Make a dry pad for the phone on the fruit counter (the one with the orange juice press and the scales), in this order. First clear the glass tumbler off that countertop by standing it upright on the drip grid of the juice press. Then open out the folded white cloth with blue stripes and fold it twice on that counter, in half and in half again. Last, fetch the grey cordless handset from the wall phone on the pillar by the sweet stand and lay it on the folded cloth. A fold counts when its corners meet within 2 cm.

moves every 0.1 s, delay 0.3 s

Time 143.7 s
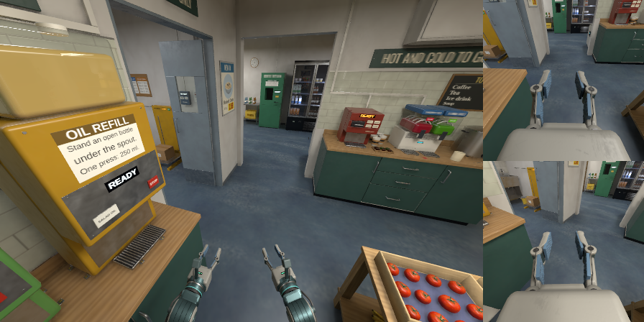C529 R535663347476510596597494525043e573711238 L474663348524510597597505476044e437711236 E500529

B560494462
B555494465
B550495468
B545495472
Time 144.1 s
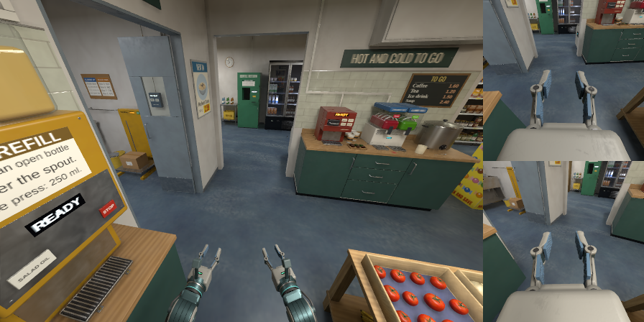C529 R535663347476510596597495525043e572711238 L474663347524510597597505476044e437711236 E500529

B540496475
B533497479
B526498483
B520498488
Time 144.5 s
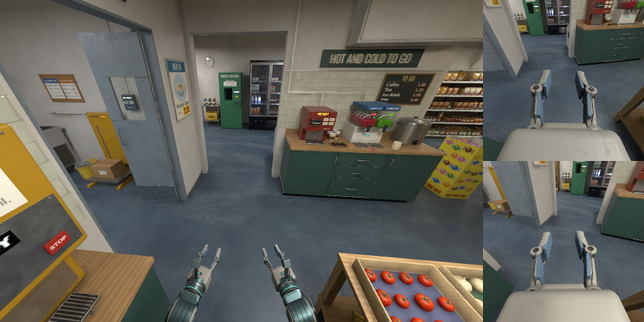C529 R534663347476510596597494525043e572711239 L474663347524510597597505476044e436711237 E500529

B513499492
B506500496
hold
hold
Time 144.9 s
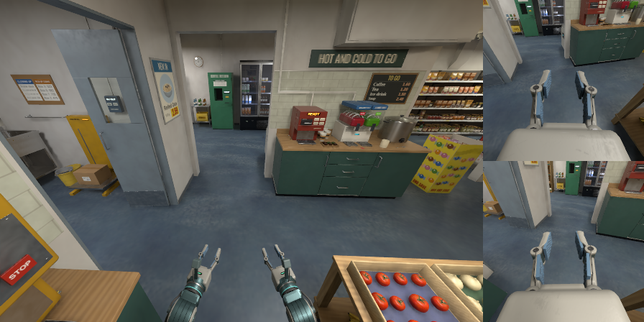C529 R534663347476510596597495525043e572711240 L474663347524510597597505476044e436711239 E500529

hold
hold
hold
hold
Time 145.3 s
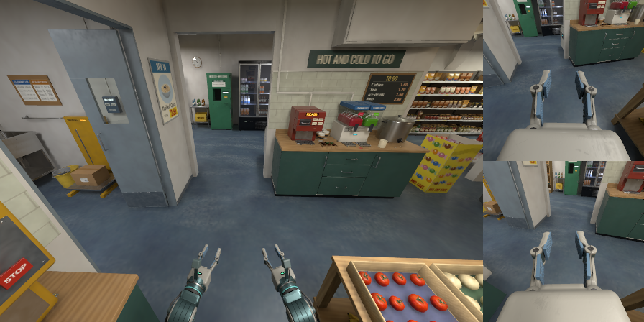C529 R534663347476510597597495525043e572711241 L474663348524510597597505476044e436711241 E500528

hold
B501500500
B504500500
B510500500
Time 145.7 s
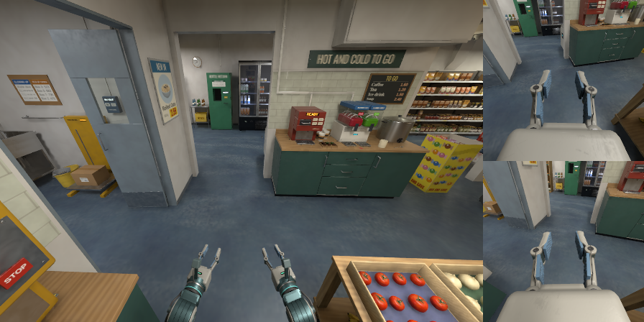C529 R534663348476510597597495525043e572711241 L474663348524510597597505476044e436711241 E500529

B517501501
B523501501
B528501501
B534501502
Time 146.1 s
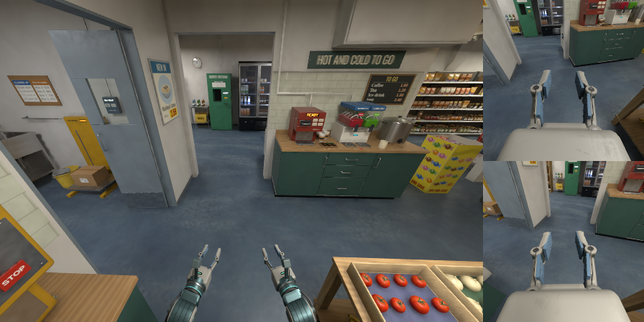C529 R534663348476510597597494525043e572711241 L474663348524510597597505476044e436711241 E500528

B540501502
B545501502
B549501502
B553501502
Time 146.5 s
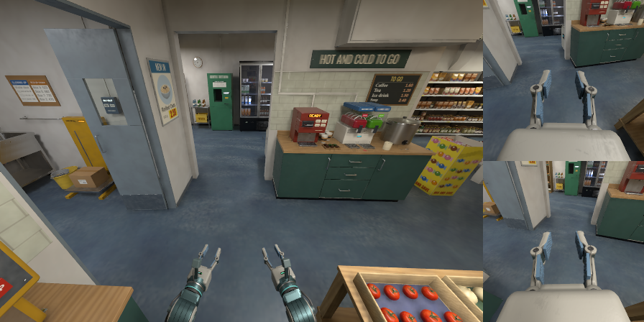C529 R534663348476510597597495525043e572711240 L474663348524510597597505476044e436711240 E500528

B558502502
B561502502
B564502503
B567502503
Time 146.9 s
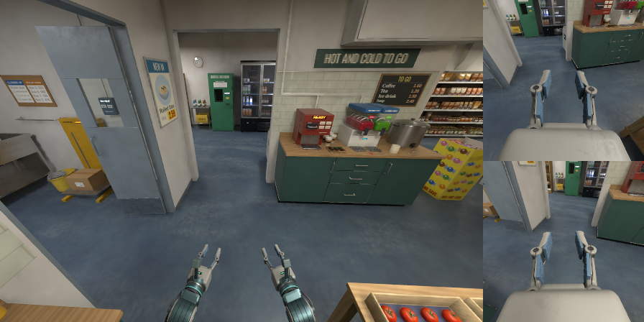C529 R534663348476510597597495525043e572711239 L474663348524510597597505476044e436711238 E500528

B570502503
B571502503
B572502503
B573502503
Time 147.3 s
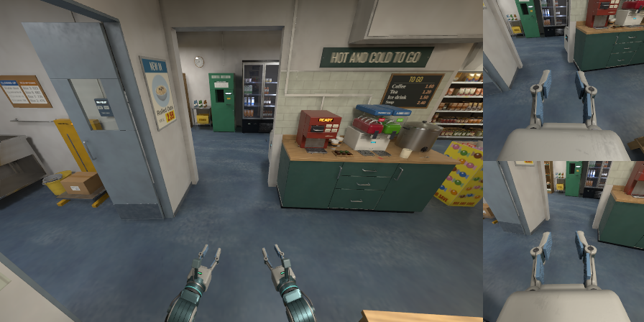C529 R534663348476510597597495525043e572711238 L474663348524510597597505476044e436711237 E500528

B573502503
B573502503
B572502503
B570502503
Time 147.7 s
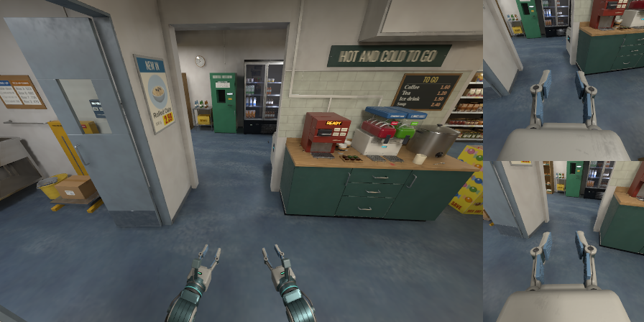C529 R534663348476510597597495525043e572711237 L474663348524510597597505476044e436711237 E500528

B568502503
B566502503
B563502503
B560502502
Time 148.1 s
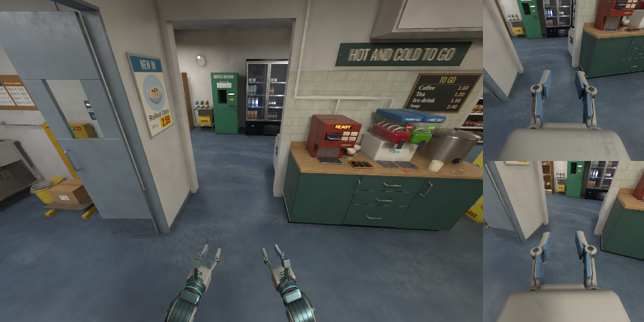C529 R534663347476510596597495525043e572711237 L474663347524510597597505476044e436711237 E500529

B556502502
B552501502
B547501502
B542501502
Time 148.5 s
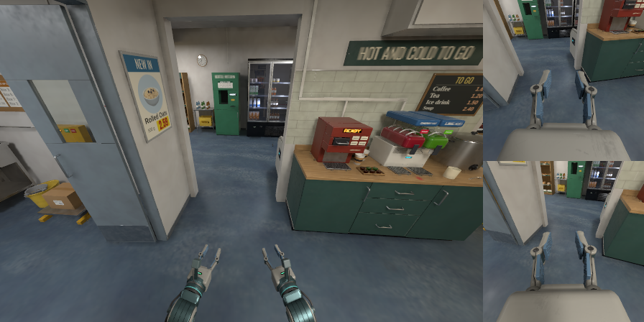C529 R534663347476510597597495525043e572711238 L474663347524510597597505476044e436711237 E500529

B537501502
B532501501
B526501501
B520501501
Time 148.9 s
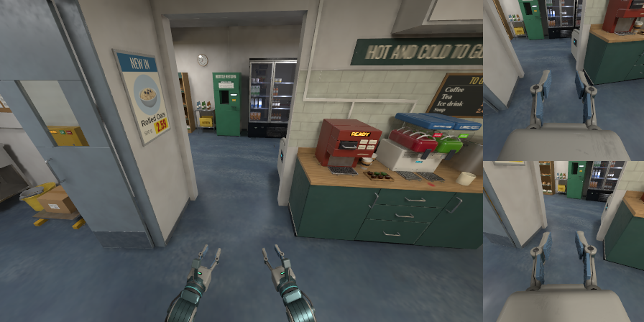C529 R534663347476510596597495525043e572711238 L474663347524510597597505476044e436711238 E500529

B514500501
B508500500
B504500500
B504500500
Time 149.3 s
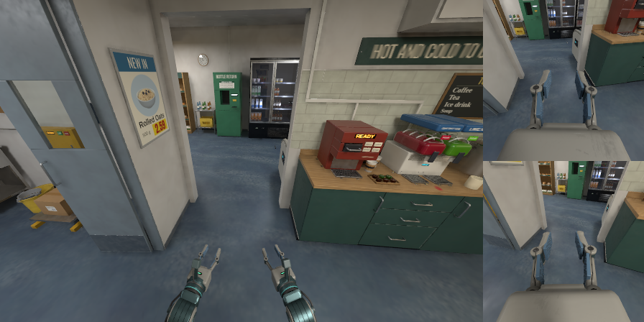C530 R534663347476510596597495525043e572711240 L474663347524510597597505476044e436711239 E500529

B509500500
B516501501
B523501501
B528501501
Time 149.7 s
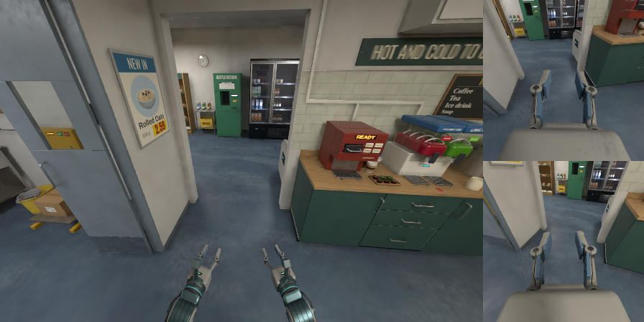C529 R534663348476510597597494525043e572711241 L474663348524510597597505476044e436711241 E500528

B534501501
B539501502
B545501502
B549501502
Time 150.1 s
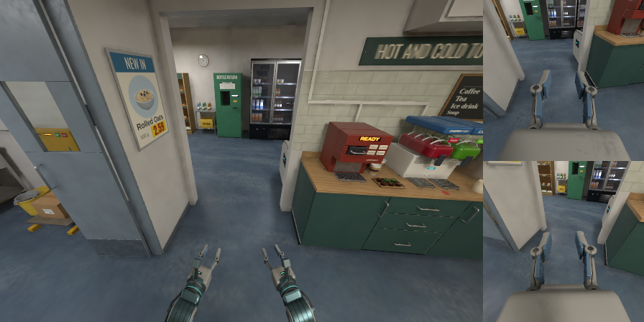C529 R534663348476510597597495525043e572711240 L474663348524510597597505476044e436711239 E500528

B554501502
B557502502
B561502502
B564502502
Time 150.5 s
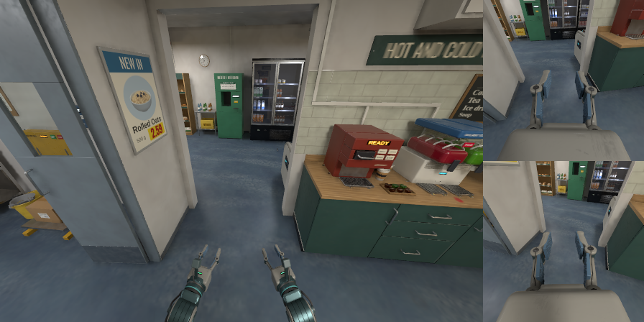C529 R534663348476510597597495525043e572711239 L474663348524510597597505476044e436711238 E500528

B568502503
B570502503
B571502503
B572502503
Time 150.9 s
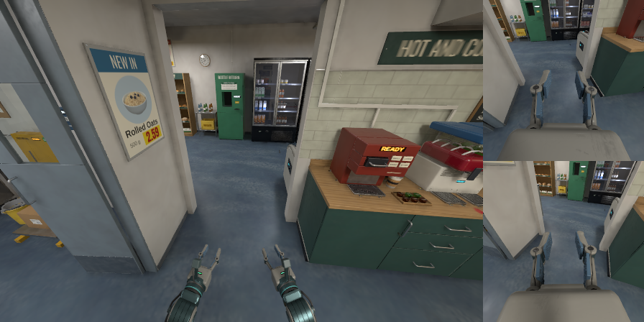C529 R534663348476510597597495525043e572711238 L474663348524510597597505476044e436711238 E500528

B573502503
B573502503
B573502503
B572502502
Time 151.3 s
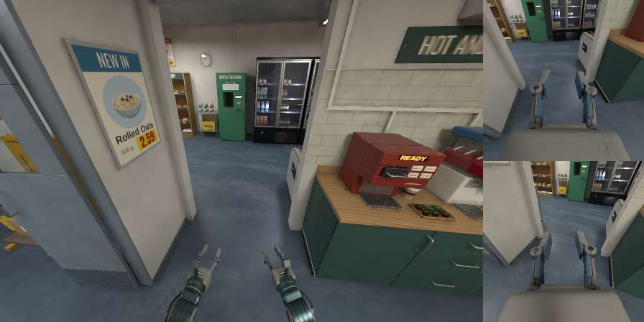C529 R534663348476510597597495525043e572711237 L474663348524510597597505476044e436711237 E500528

B570502502
B569502503
B567502503
B564502503
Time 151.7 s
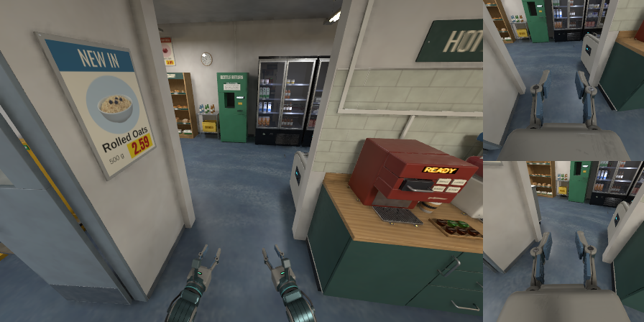C529 R534663347476510596597495525043e572711237 L474663347524510597597505476044e436711237 E500529

B560502502
B556501502
B552501502
B548501502
